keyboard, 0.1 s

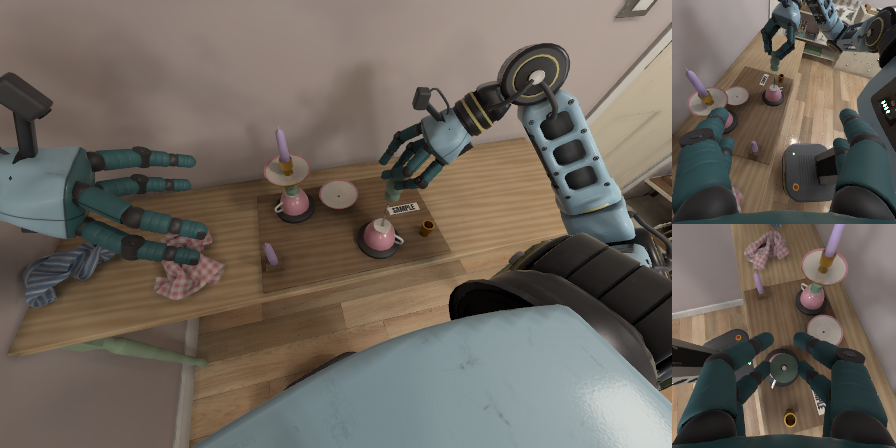R 107 322 339, -65 76 1, 1 0 100, 20, tips 19 -18 131, 19 18 131, -19 21 132, -19 -21 132. L -175 221 179, 77 56 30, 44 -13 -89, 112, tips 19 66 131, 19 -66 131, -19 -66 131, -19 66 131. Camera 569, 0 83 56, 100 0 0

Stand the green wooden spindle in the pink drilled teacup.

R> a1 middle 0 -1 -1 ring 0 1 -1
